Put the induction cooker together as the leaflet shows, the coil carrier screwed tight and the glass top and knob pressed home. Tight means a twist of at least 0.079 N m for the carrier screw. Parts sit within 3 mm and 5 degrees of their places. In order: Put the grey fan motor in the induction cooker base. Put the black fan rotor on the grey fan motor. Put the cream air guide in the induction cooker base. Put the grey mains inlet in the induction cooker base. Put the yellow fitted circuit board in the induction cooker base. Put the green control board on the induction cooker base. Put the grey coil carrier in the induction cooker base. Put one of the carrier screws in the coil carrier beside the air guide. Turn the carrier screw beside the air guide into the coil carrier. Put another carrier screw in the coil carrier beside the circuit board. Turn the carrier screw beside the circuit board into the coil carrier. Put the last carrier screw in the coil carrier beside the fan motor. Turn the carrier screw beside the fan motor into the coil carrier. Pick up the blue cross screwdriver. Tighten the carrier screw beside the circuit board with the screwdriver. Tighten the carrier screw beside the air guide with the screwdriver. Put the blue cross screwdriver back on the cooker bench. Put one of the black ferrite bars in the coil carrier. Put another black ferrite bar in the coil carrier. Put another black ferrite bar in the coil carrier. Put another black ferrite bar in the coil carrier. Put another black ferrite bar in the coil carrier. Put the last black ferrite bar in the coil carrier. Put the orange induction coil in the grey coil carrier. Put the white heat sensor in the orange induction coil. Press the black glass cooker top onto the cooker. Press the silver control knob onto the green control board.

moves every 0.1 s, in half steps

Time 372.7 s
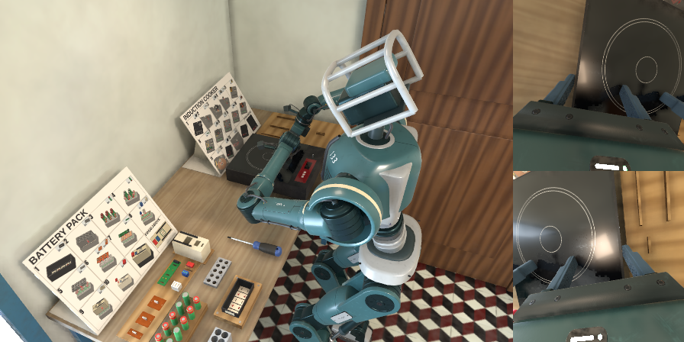C540 R519749589455589499531517594083e617680595 L500749546467589531543485589082e489710461

hold
R495494485 L511492506
R499496494 L508492497
R502490502 L504488491
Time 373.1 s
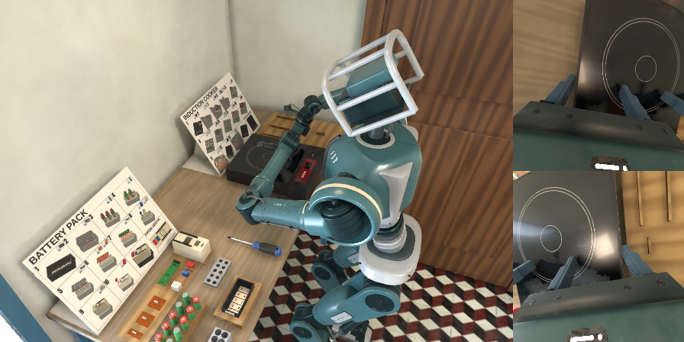C540 R520748589454589496529519594080e618680595 L501748545468589533544483588080e488710460

R505482507 L499482486
R504474511 L493476485
R504474509 L496472491
R503484504 L497482496
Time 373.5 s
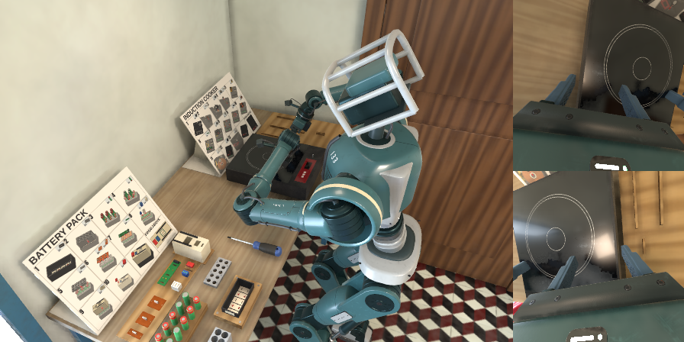C540 R521743591453588496528519594080e620679594 L500743543468588534544482588080e486709458

R500494500
hold
hold
R506492509500494498462 L497488492
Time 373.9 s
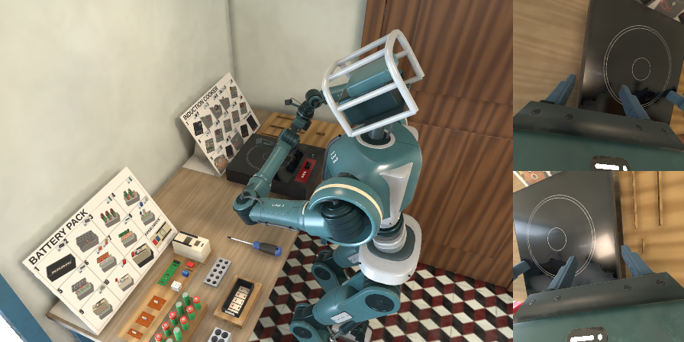C540 R521743591454589495527519594079e620679594 L500743542468588534544482588080e486708458

R510484523499486494500 L493474483
R518486543502474489500 L489458472
R526494564503460485500 L485446462
R533500581505448481500 L478442447e466468461
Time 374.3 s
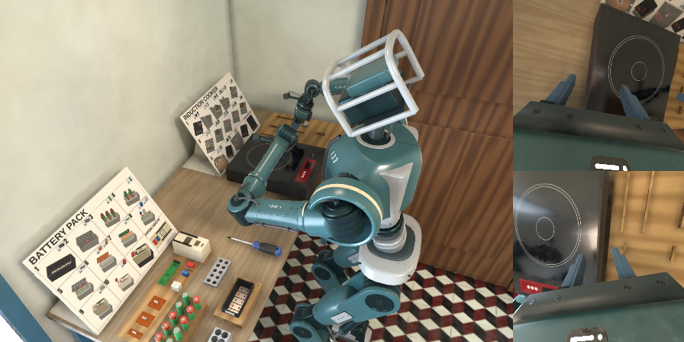C540 R525740602464592487506517598043e619679595 L497733535468588534544482588080e482705454

R539502588509442480500 L473448434e460460448
R540502592511440482500 L468454425e459468434
R540502596515438481500 L467458419e462466426
R541502598517438483500 L470462426e466458427
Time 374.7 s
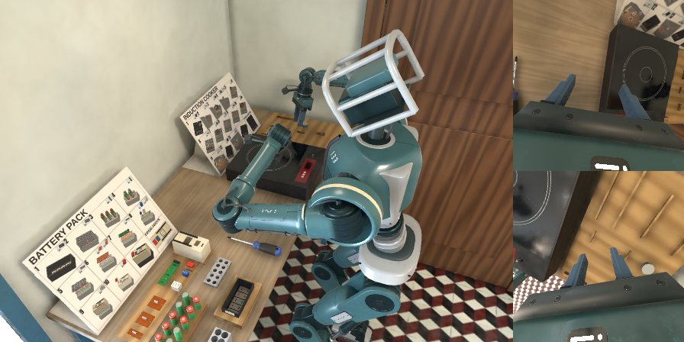C540 R534741623485597483463511592042e611681597 L490722519468588534544482588080e473697440

R541502598519440484500 L474468438e476468437
R539502601520440488500e459500510 L481478455
R535504599523440490500 L489486472
R531514588521446492500 L495494487
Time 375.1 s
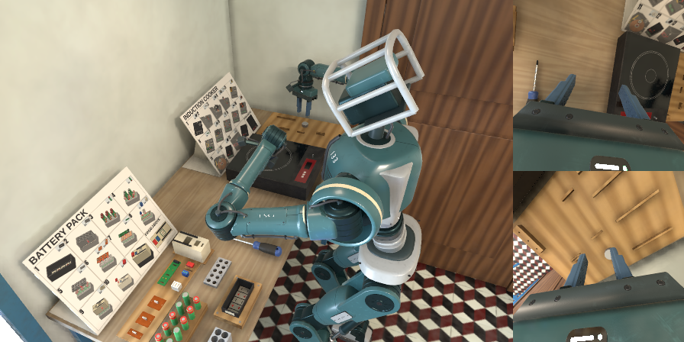C540 R541741643498600493427503568042e602682599 L487718510468588534544482588080e470693430

R525530571517458495500
R514550544512474498500
R506564521508488499500
R501556508
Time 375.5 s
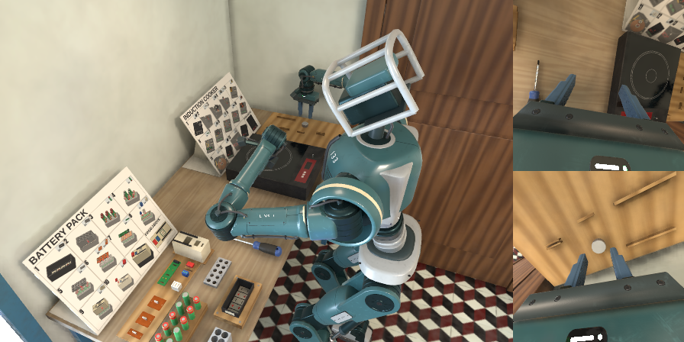C540 R544752651500600499417501555042e597685600 L487718510468588534544482588080e470693429

R500538502
R500520500
hold
hold
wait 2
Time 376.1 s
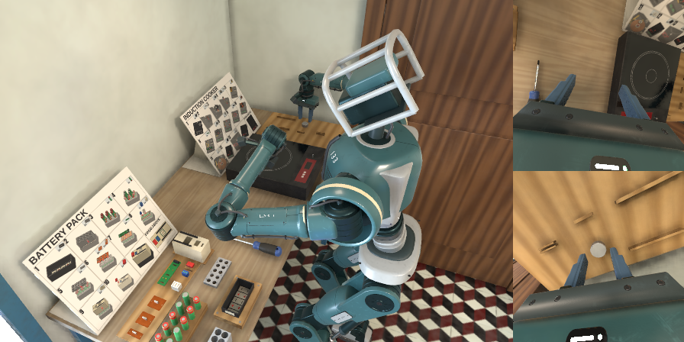C540 R544756652500600500417500556042e597687599 L487718510468588534544482588080e470693429

hold
hold
R500510500
R500520498
R500528498
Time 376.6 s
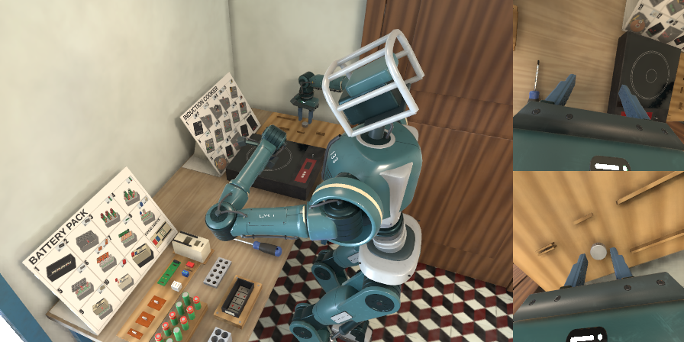C540 R544759651500600500417500556042e596687599 L487718510468588534544482588080e470693429

R500528500
R500522500
R500516500498498500500
R500508500
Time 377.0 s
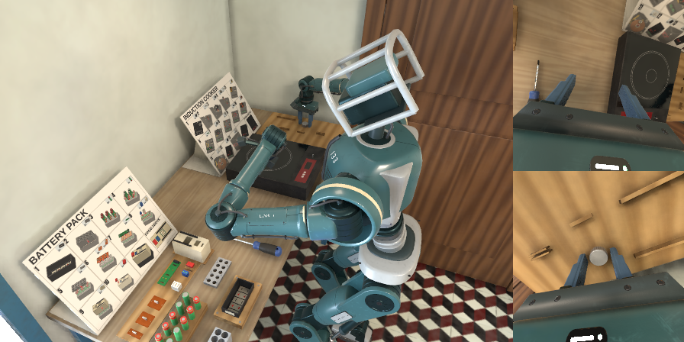C540 R544763651500600499417501555042e595689599 L487718510468588534544482588080e470693429

R500504500500500500500
hold
R500500500500500500460
R500500500500500500460
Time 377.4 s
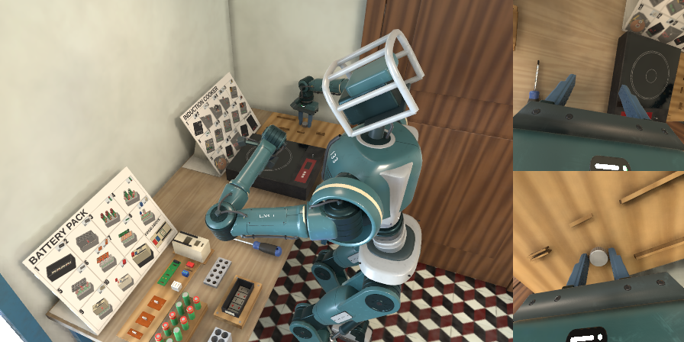C540 R544764651500600499417500555032e595689599 L487718510468588534544482588080e470693429

R500500500500500500463
R500500500
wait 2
R500484500
R500466500
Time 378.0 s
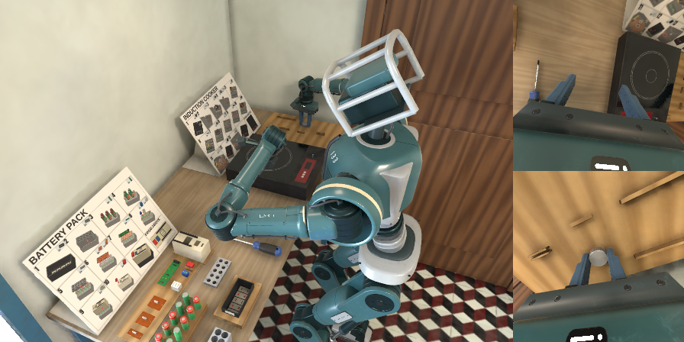C540 R544763651500600499417500555030e595689599 L487718510468588534544482588080e470693429

R500448500
R500438500
R500432500
R499432496
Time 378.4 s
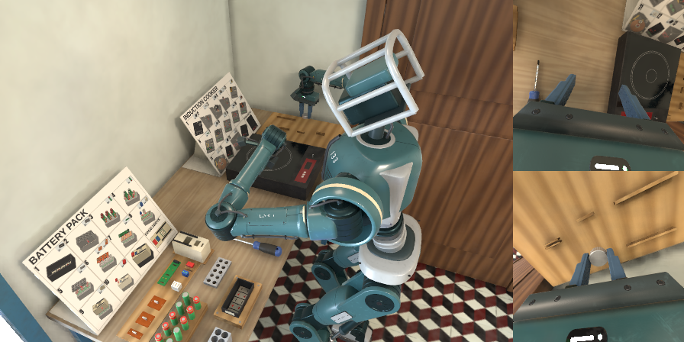C540 R544749651500600499416500555030e598685599 L487718510468588534544482588080e470693429

R501438482
R501448461
R502470435
R502488412
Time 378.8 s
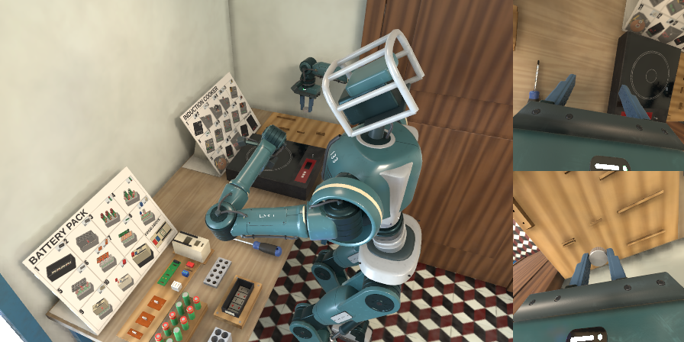C540 R545738643500600500417500555030e605682599 L487718510468588534544482588080e470693429

R502498400
R501502396
R501502394
R501500394
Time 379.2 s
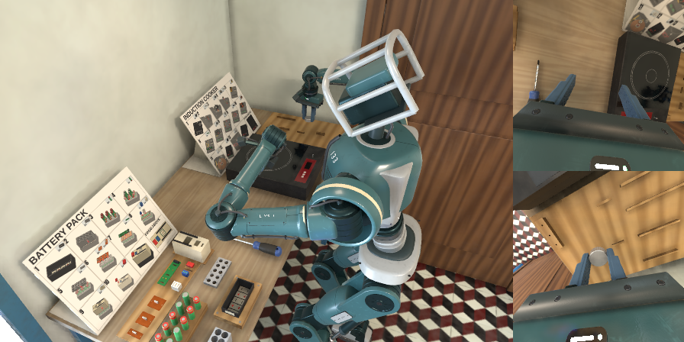C540 R545738621500600500417500555030e616679596 L487718510468589534544482588080e470693429

R500502392
R500502392
R501502394
R501502394
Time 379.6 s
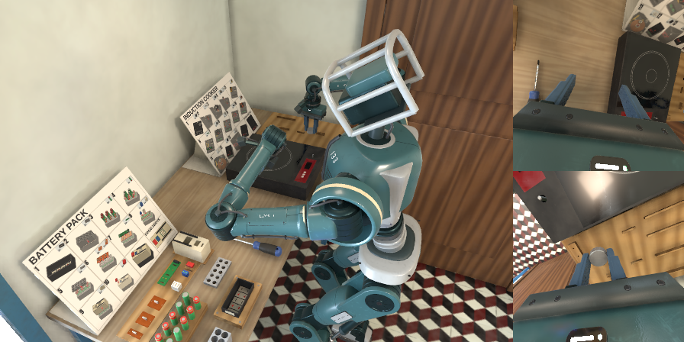C540 R546738598500600500416500555030e621678594 L487718510468589534544482588080e470693429

R501502394
R499502396
R499506405
R500514421
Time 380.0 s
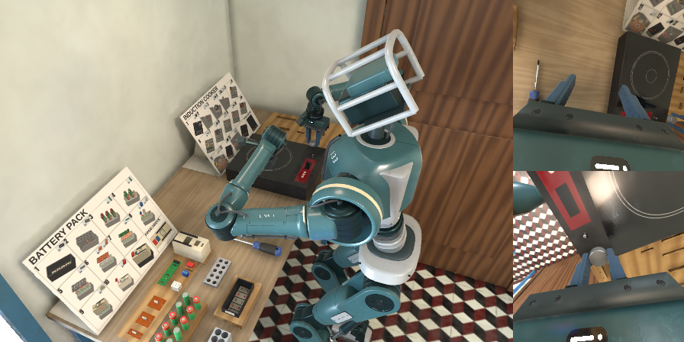C540 R546739576500600500417500555030e619678595 L487718510468588534544482588080e470693429

R501522449
R500524478
R499516492
hold
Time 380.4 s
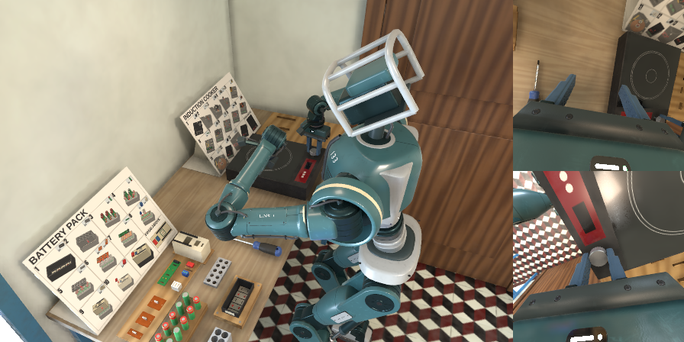C540 R546743569500600499417500555030e616680596 L487718510468588534544482588080e470693429

hold
hold
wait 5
R500506502
R498512502502500500500
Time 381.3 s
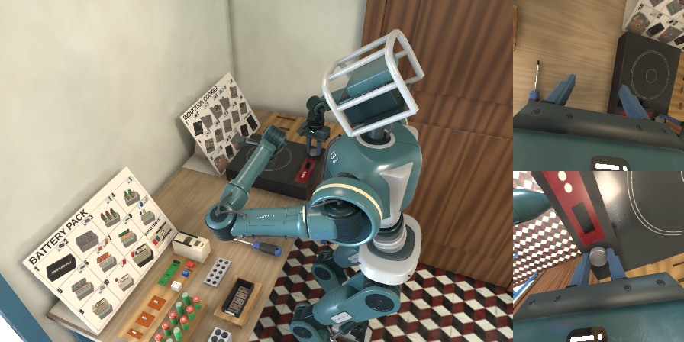C540 R546744569500600500417500555030e616680596 L487718510468588534544482588080e470693429

R498514500
R500512500
hold
hold
hold
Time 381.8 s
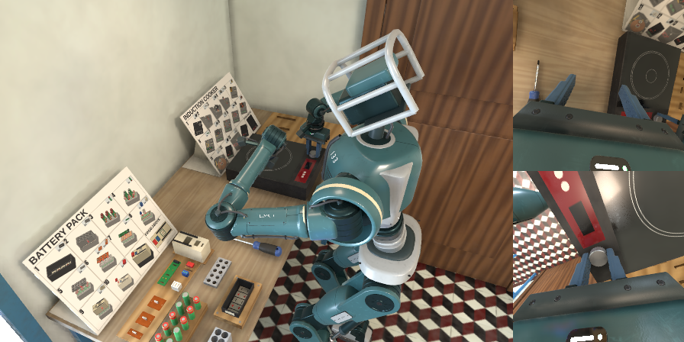C540 R546746569500600500417500555030e616680596 L487718510468588534544482588080e470693429

R500504500
R500510500
R500510500
R500508500
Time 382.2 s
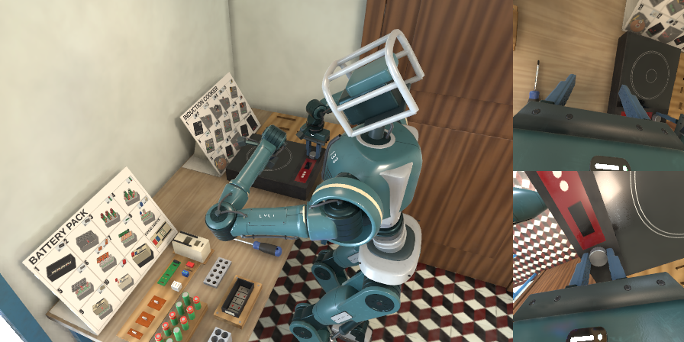C540 R546747569500600500417500555030e615681596 L487718510468588534544482588080e470693429

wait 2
R500498500
R500490500
R500488500
hold
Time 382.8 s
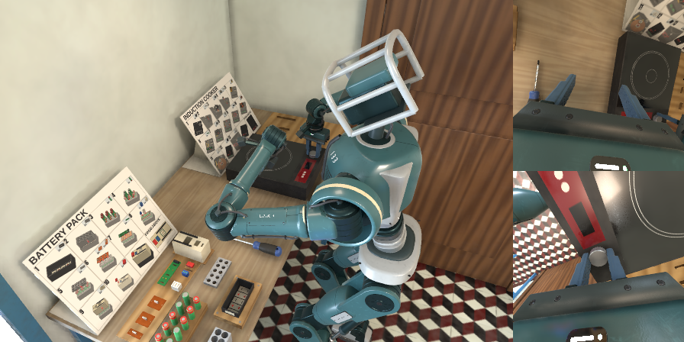C540 R546746569500600500417500555030e615681596 L487718510468589534544482588080e470693429

hold
L500500500
R500498502
R500506502
R500512502
hold
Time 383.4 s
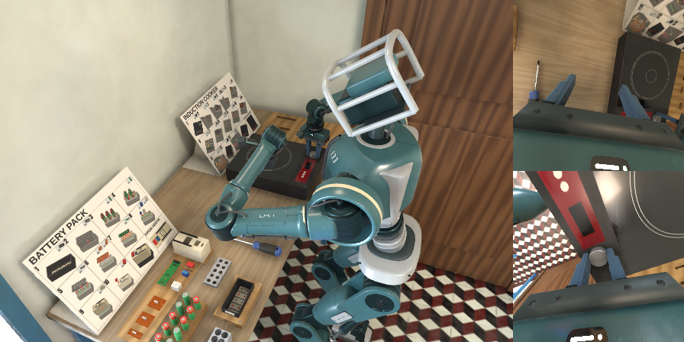C540 R546747569500600500417500555030e615681596 L487718510468588534544482588080e470693429

R502500500500500498514
R500500500500500498509
R500500500
hold
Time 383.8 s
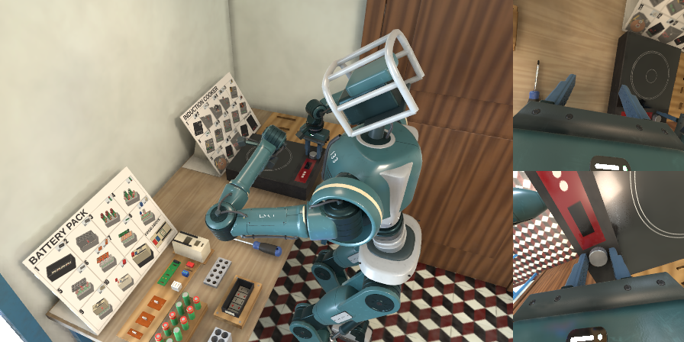C540 R546747569501600500417501555039e615681596 L487718510468588534544482588080e470693429

hold
hold
R500484500
R500466502
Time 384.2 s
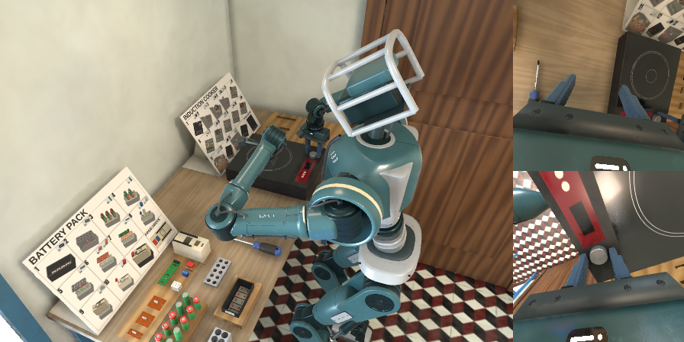C540 R546745569501600500417501555039e615681596 L487718510468588534544482588080e470693429

R498446509
R497434519
R496430543
R494432564
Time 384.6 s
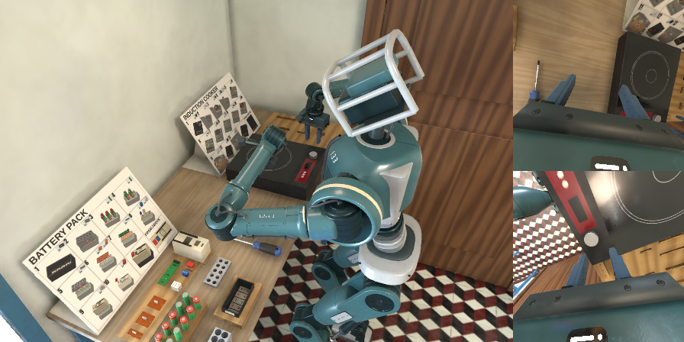C540 R545730576501600500417501555039e617678595 L487718510468588534544482588080e470693429

R492440569
R492448565
R495464548
R497478529
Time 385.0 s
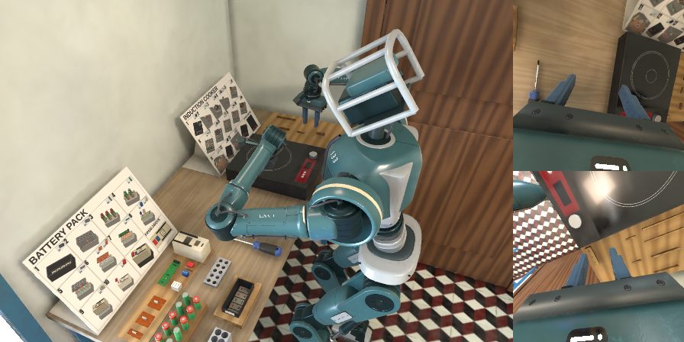C540 R544720588501600499417501555039e618678595 L487718510468588534544482588080e470693429

R498490513
hold
hold
R500500500
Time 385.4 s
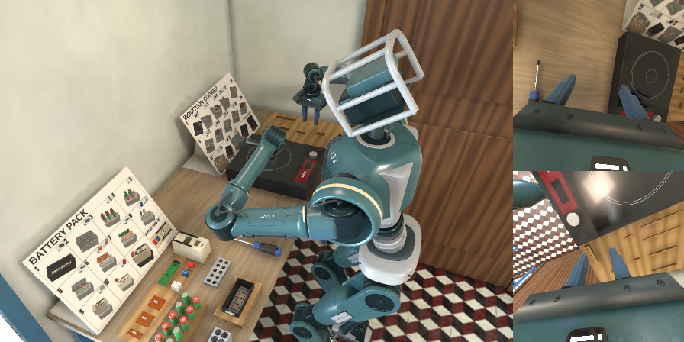C540 R544720589501600500417501555039e617678595 L487718510468588534544482588080e470693429

hold
hold
hold
hold
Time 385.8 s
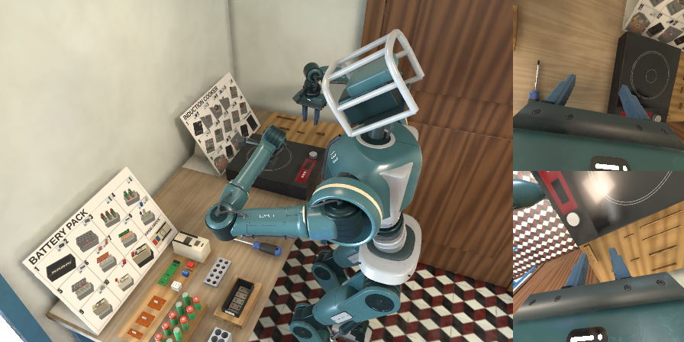C540 R544719589501600500417501555039e617678595 L487718510468588534544482588080e470693429

done
